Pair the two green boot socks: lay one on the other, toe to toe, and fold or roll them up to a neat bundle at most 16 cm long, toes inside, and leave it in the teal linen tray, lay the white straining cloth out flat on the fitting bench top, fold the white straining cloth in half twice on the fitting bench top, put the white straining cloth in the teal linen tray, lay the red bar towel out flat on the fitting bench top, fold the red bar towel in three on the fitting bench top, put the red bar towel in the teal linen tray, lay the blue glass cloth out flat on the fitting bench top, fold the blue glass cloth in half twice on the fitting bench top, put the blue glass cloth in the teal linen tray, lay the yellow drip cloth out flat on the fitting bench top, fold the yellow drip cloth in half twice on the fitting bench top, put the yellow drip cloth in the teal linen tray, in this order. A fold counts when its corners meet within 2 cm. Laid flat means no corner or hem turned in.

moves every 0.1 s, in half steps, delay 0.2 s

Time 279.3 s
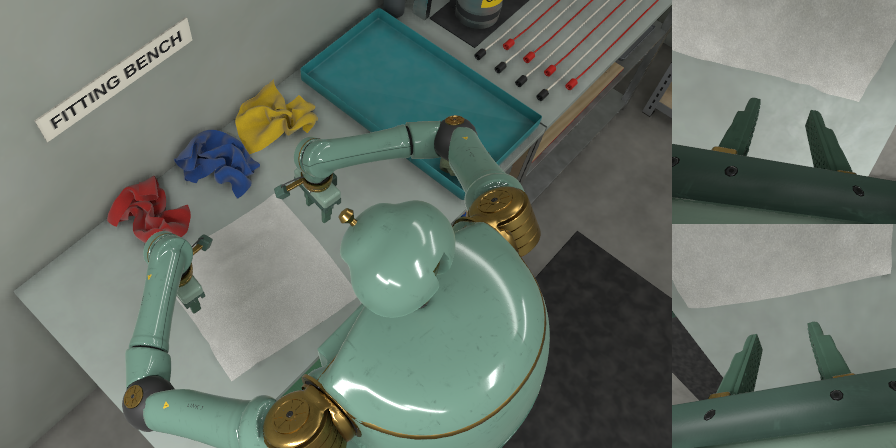C561 R496860455501600501436500577048e576801465 L426860400498600500561501421048e437799330

R483578490 L503574510501504502500
R486566491500502500500 L502564509
R492552493498502501500 L503550508
R498538497500502503500 L504534505498502501500
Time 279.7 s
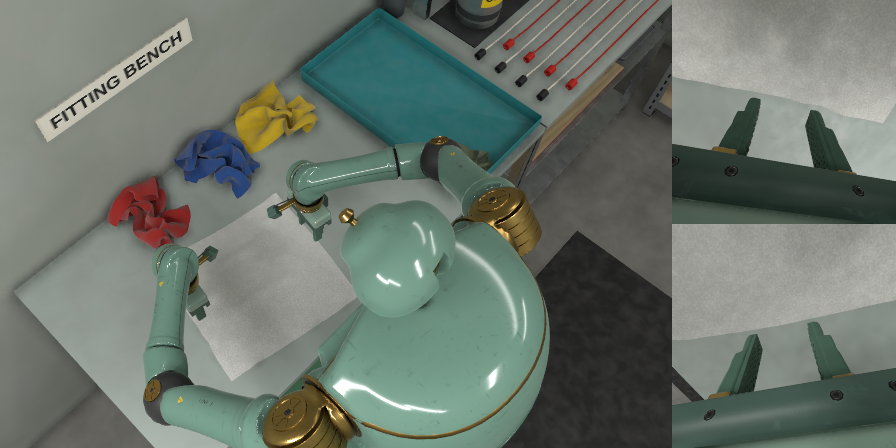C561 R491878453501600501438500579048e569810459 L426877403499600500559501419048e443807334

R500520500 L504516502
L507504500
hold
hold
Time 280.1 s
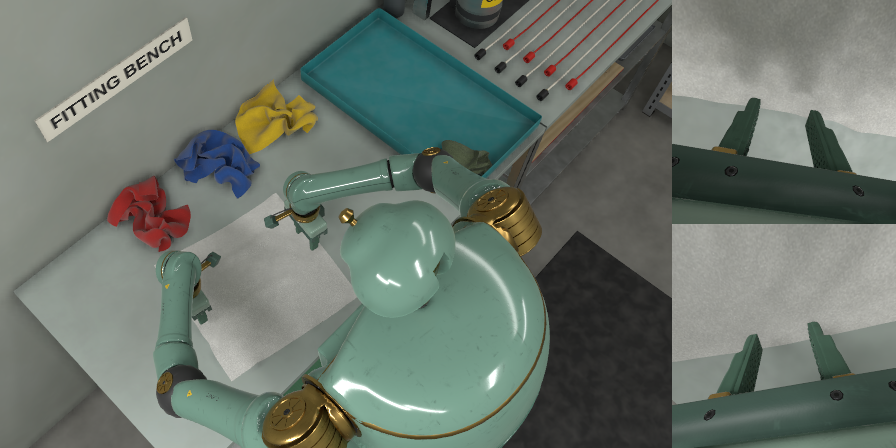C561 R489886452501600500439500579048e566813455 L425886405498600499558500418048e446810338

R506504501
hold
L503498498
L502498496
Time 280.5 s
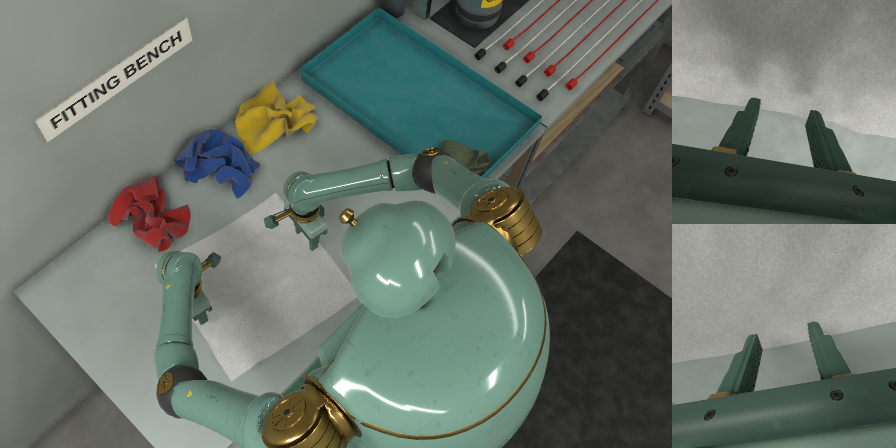C561 R489886451501600500439500579048e566813455 L425886404498600500558501418048e446810338

hold
L505498496500500500500
hold
hold
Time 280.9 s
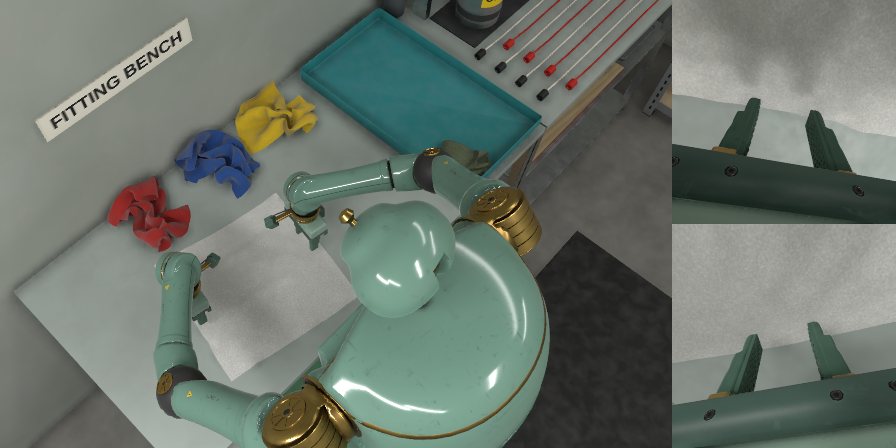C561 R489886451501600500439500579048e566813455 L425886404498600500558501418048e446810338

R506506501 L507502500
R507510500 L509506498
R511516502 L512512499
R512520503500502500500 L510514497
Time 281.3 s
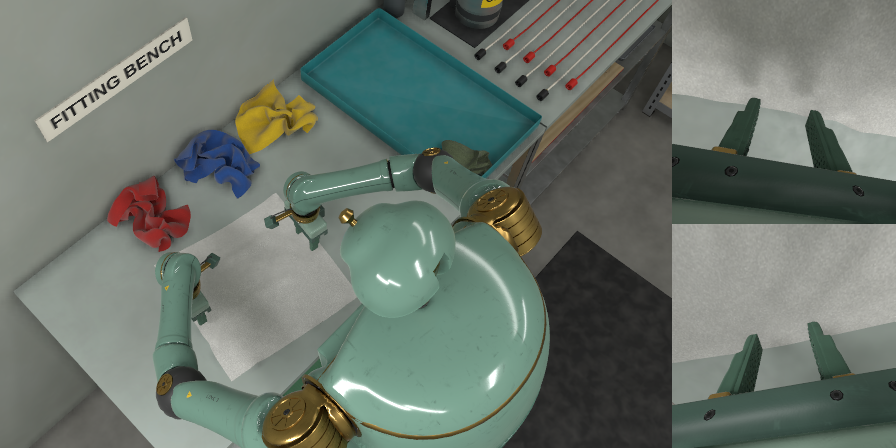C561 R489886451500600500439500579048e567813455 L425886404498600500558501418048e446810338

R512522503 L510516497
R513522500 L510518497
R510520500 L509514498501498502500
R508516501503500500500 L506508498
